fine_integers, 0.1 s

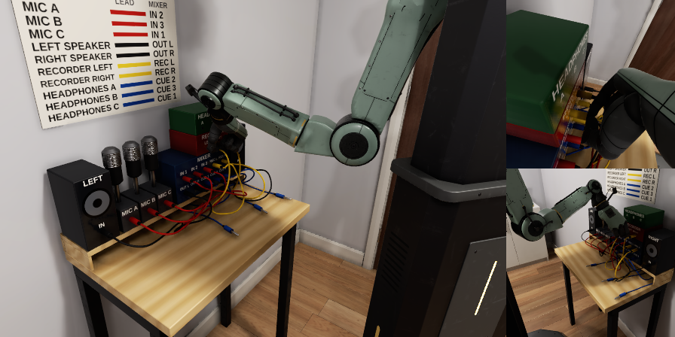R 470 316 193, 30 30 -90, 54 -84 -10, 0, tips 21 46 128, 25 67 130, 8 54 77, -14 51 69. Base. Camera -464 469 539, 88 -25 -39, -27 -96 2
47021,31582,19293,-27632,-7835,-5616,0,2119,4632,12798,2466,6657,13031,843,5382,7721,-1354,5078,6864,0,0,0

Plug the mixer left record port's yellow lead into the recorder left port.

47230,31791,19386,-27570,-7881,-5640,914,2219,3432,12998,2366,7757,13031,743,5382,8621,-1354,4978,7564,20,0,-1
